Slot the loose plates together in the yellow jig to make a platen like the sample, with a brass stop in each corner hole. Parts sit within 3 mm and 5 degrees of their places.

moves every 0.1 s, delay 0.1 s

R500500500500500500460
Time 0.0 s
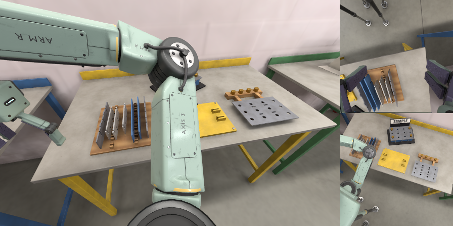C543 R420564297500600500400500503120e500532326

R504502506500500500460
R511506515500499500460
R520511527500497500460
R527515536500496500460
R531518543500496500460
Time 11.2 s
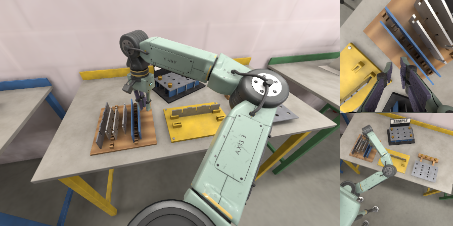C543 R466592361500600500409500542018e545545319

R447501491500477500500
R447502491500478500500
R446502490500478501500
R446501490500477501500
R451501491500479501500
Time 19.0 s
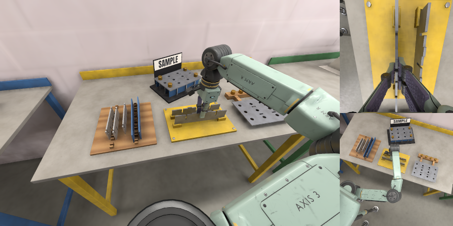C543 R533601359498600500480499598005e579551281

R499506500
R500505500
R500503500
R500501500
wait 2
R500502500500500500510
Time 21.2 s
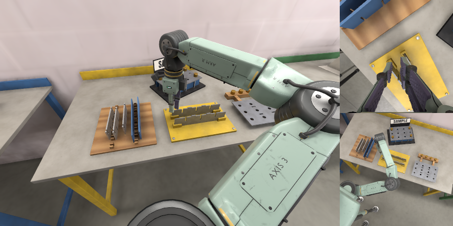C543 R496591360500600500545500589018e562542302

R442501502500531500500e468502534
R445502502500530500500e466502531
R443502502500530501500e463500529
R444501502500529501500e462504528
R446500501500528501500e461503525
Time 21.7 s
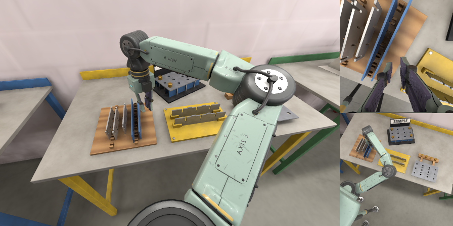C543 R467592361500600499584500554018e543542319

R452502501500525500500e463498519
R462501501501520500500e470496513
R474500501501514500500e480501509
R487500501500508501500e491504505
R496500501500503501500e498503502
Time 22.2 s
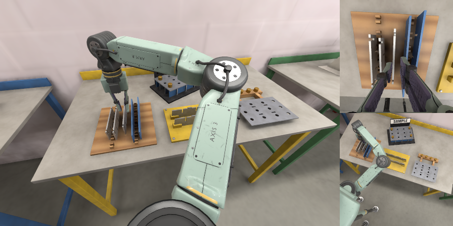C543 R447592362500600500598500521018e529543326

hold
hold
hold
R500510500
R500519500
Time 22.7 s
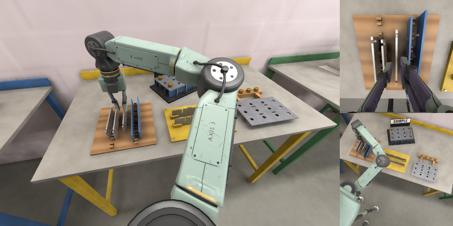C543 R446593362499600500598501519018e529543326

R500525500500500499500
R500524500
R500518499
R500512500
R500505500
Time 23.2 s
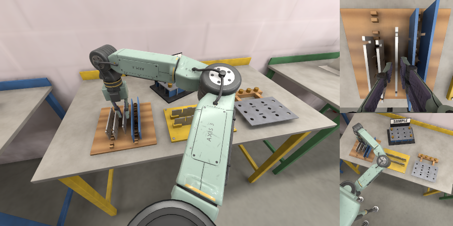C543 R446603362500600500598500519018e530547327

R500502500
hold
R500500500500500500482
hold
hold
hold
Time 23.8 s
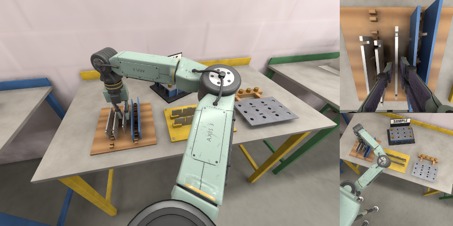C543 R446604362500600500598500519009e530548328

hold
hold
hold
hold
hold
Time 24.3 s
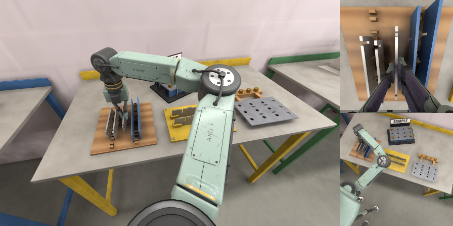C543 R446604362500600500598500519005e530548328

hold
R500488500
R500475500
R501459500
R505453500
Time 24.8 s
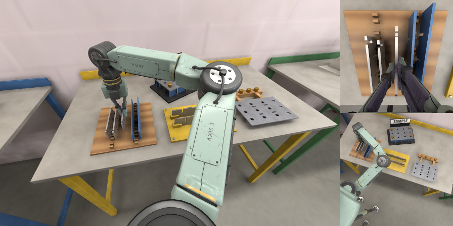C543 R447596362500600500598500519004e529544326

R521459501
R539474503
R552489505
R556496505
R556500504500500500500
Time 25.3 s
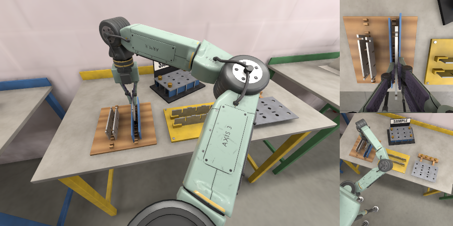C543 R466584363500600500598500519004e542540318

R556500503
R556499504e534510478
R557499504
R556499504
R556499504
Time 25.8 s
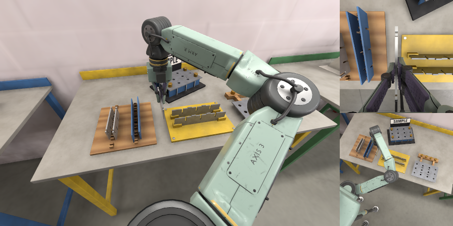C543 R494584365500600500598500520004e560544306

R557499504
R556500504
R556500504
R556499504
R557499504
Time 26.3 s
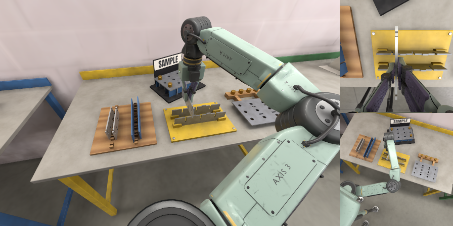C543 R523584367499600500598501520004e571548294

R556500504e512500480
R554502504e509494480
R547505504e507496484
R531510502
R515515501500499500500
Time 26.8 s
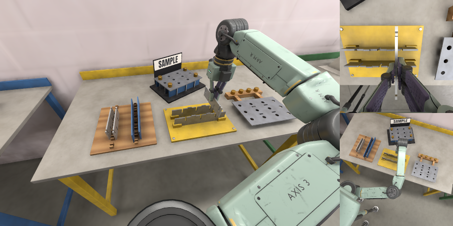C543 R548586369499600500598501519004e576549286

R503511501
hold
R499499500
hold
hold
R500501500
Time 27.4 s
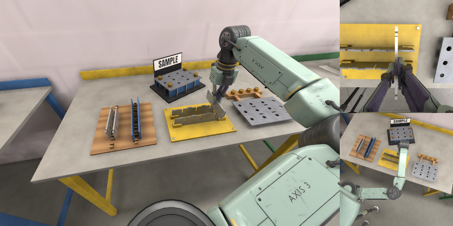C543 R549590369499600500598501520004e576550286

R500503500
R500506499
R500507499
R500510500
R499511500
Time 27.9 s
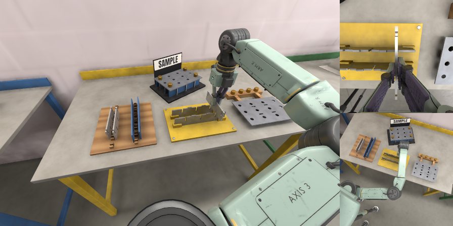C543 R549592369499600500598501520004e577552285

R499512500
R500510500
R500509500
R500509500
R500510500
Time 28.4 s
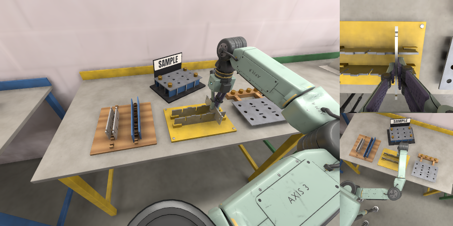C543 R549598369499600500598501520004e578555285

R500511500
R500510500
R500508500
R500505500
hold
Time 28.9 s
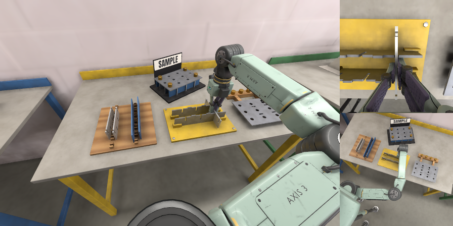C543 R549604369499600500598501520004e579557285

hold
R500502500500500500510
R500502500500500500509
hold
hold
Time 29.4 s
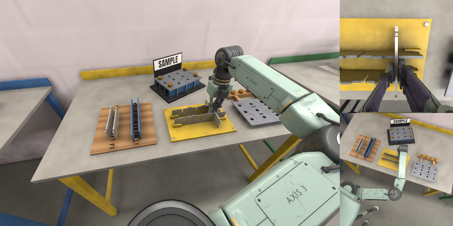C543 R549604369499600500598501520015e579557285

hold
hold
R500493500
R500482500
R493472499500500499503
R482467497
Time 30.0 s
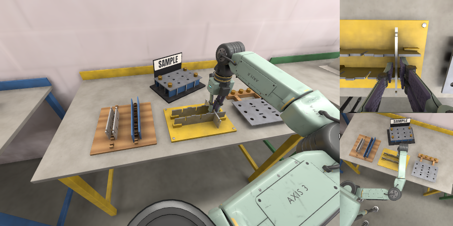C543 R548598369500600500598500520017e578554285

R467473496
R454487494
R446498493
R443501492
R444501492
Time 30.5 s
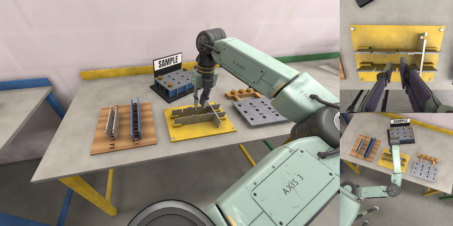C543 R526591366501600500598499520018e573548291

R443501492
R443501493
R444501493
R444502493
R444502493
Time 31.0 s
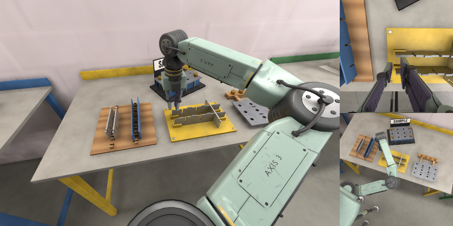C543 R497592362501600500598499520018e563543302

R443502492
R444501492
R445501493e469499526
R444501493e467511531
R443502493e464513531
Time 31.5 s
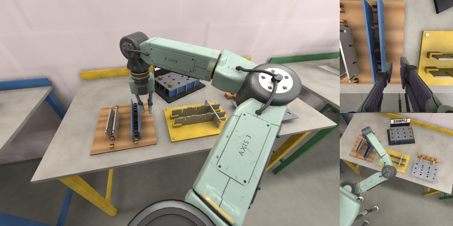C543 R467593358501600500598499520018e546543317

R445502493
R446501492
R451500493
R462501495
R475501497
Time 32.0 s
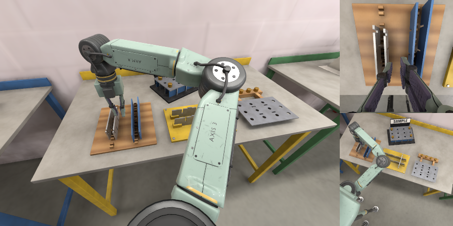C543 R442593355501600500598499520018e527542327

R487500498
R495500499
hold
hold
hold
R500506501
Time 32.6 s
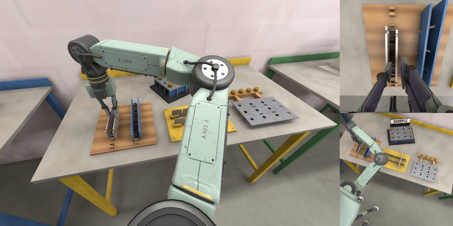C543 R438594354500600500598500520018e524542327

R500513501
R500516501500500501500
R500515500
R501514500
R500514500
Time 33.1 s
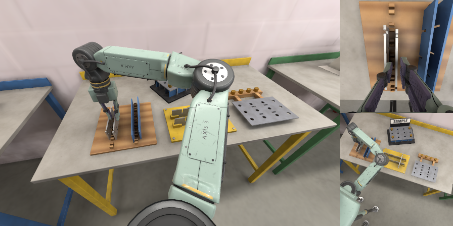C543 R438600355500600500598500520018e525545328

R500512500
R500509500
R500505500
hold
hold
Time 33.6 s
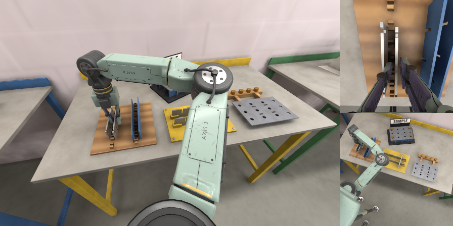C543 R438605355500600500598500520018e525547329

R500500500500501500482
hold
hold
hold
hold
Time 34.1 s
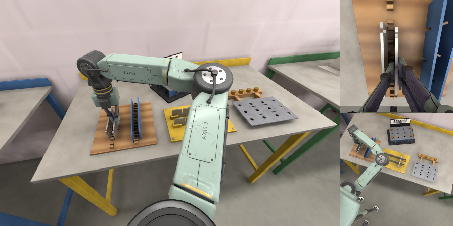C543 R438605355500600500598500519005e525547329

hold
hold
hold
hold
hold
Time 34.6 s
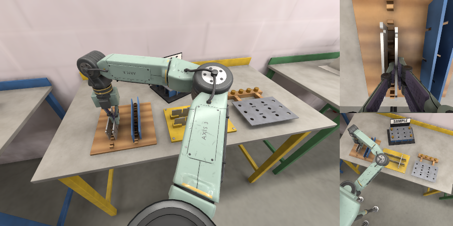C543 R438605355500600500598500519004e525547329

R500487500
R500474500
R501458500
R506451500
R523459503
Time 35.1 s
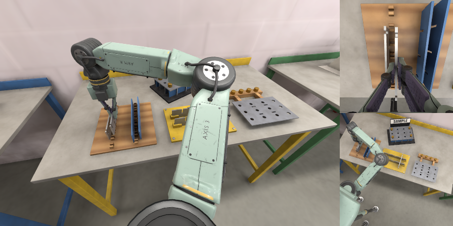C543 R439590355499600500598501519004e525541326

R542476505
R555491507e542504484
R557497507
R556500507
R559500507
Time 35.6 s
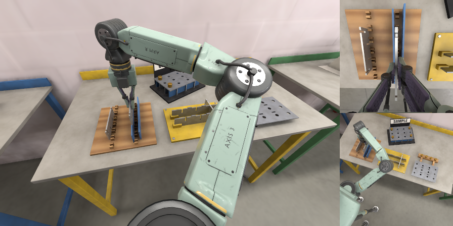C543 R465584358499600500598501519004e544541317

R559499507
R558500507
R558500507
R558500507
R557499507
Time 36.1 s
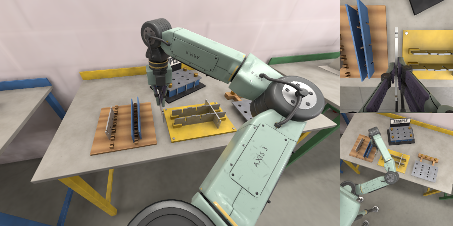C543 R495584361499600500598501519004e562546305

R557499507
R557499507
R558500507e517498474
R554502506e514496475
R546506505e512501481
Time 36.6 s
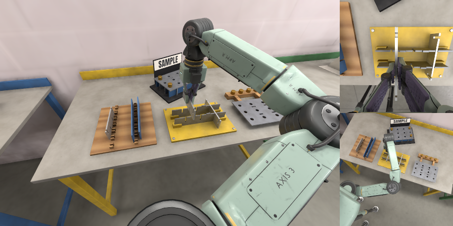C543 R524585365499600500598501519004e572547292

R530512504
R514515502
R502510500
hold
R499499500
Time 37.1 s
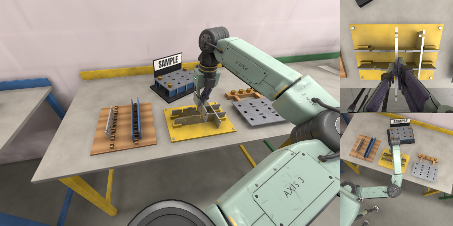C543 R532590366500600500598500519004e575550289

hold
R500500500
R500501500
R500503500
R500506500500499501500
R500508500
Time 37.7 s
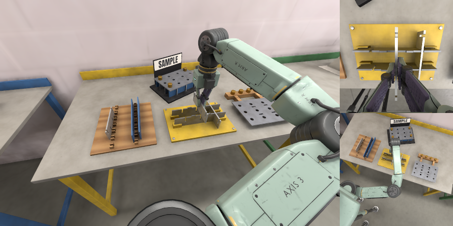C543 R532592366499600500598501520004e575551289

R500510500
R500510500
R500511499
R500511499
R500510500
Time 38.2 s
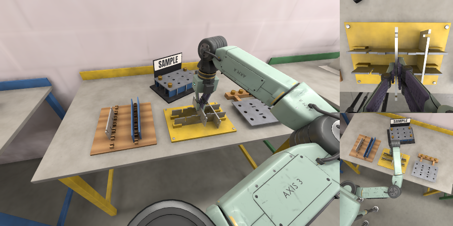C543 R532598366499600500598501520004e576554289

R500509500
R500510500
R500511500
R500510500
R500508500
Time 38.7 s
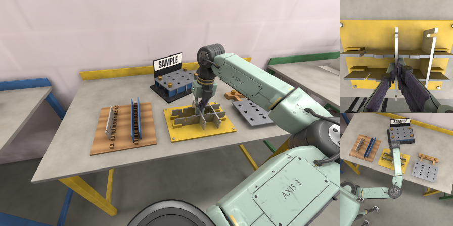C543 R532603366499600500598501520004e577557289

R500505500
hold
R500501500
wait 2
R500502500500500500510
R500502500500500500509
hold
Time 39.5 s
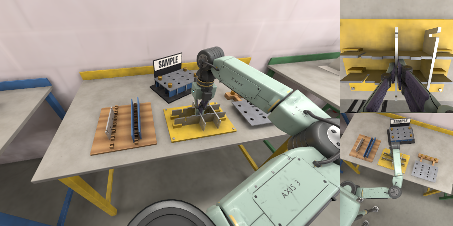C543 R532605366499600500598501520008e577558289

hold
R500493500
R500482500500500499500
R494471499
R482465498
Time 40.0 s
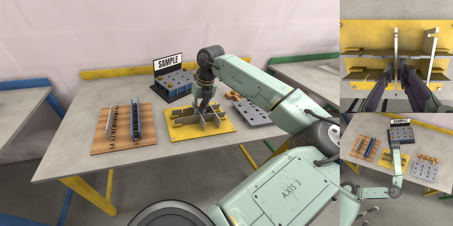C543 R532600366499600500598501520015e576554289

R468472496500501499503
R453485495
R446498494
R441501494
R442502494
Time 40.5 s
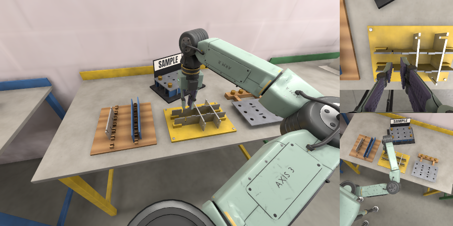C543 R511591364501600500598499519018e568547298

R442502493
R443502493500501501500
R443501494
R443501494
R444501494
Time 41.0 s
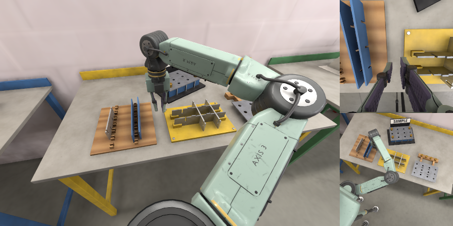C543 R482592360501600500598499519018e554543311

R442502493e463497526
R444502493e462498524
R444501494e460506526
R444501494500501501500e457512527
R445502494e455510524
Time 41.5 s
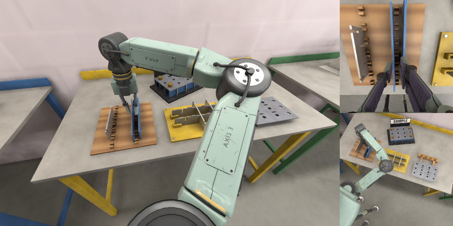C543 R453592357500600500598500518018e533543325

R450502494
R462500496
R474500497
R486501499
hold
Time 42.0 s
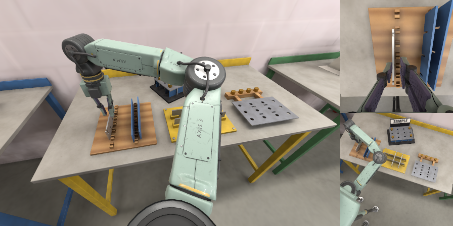C543 R432593355500600500598500518018e518544330

hold
hold
hold
R500509500
R500518500
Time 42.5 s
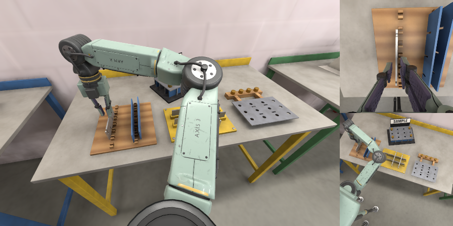C543 R432593355500600500598500518018e518544330

R501524501
R500523501500501500500
R500518500
R500511499
R500505500
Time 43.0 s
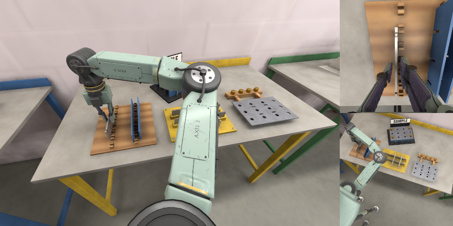C543 R432604355500600500599500517018e519548331

hold
hold
R500500500500500500482
hold
hold
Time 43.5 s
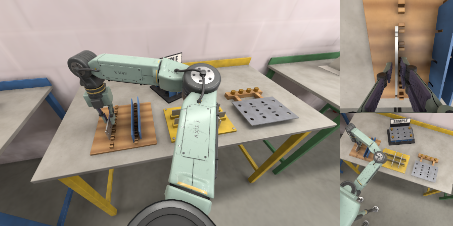C543 R432605355500600500599500517013e519549331

hold
hold
hold
hold
hold
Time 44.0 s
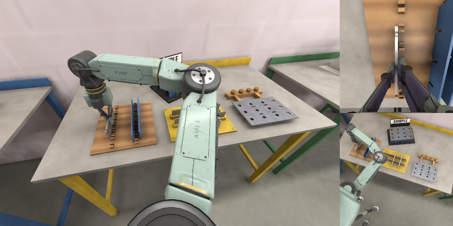C543 R432605355500600500599500517005e519549331

hold
hold
R500487500
R501473500
R501457500
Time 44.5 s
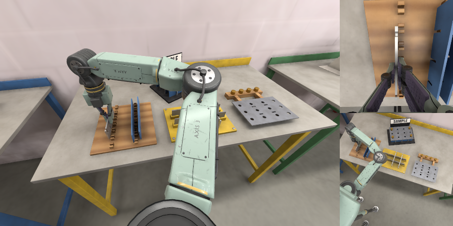C543 R432600355500600500599500517004e519546330

R506451500
R523461502
R543477504500499500500
R556491505
R559497505e547507484
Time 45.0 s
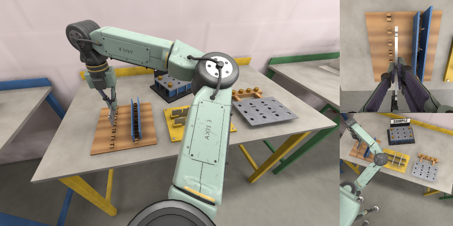C543 R447584356499600500598501518004e530540324

R558499505
R559500505500499499500
R558499505
R559499505
R558499505
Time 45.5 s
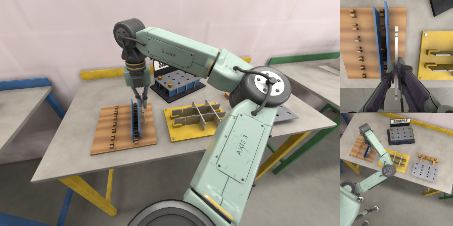C543 R477584359500600500598500519004e552544313

R558500505
R558499505
R558499505500499499500
R555502505e523499471
R548506504e519497473
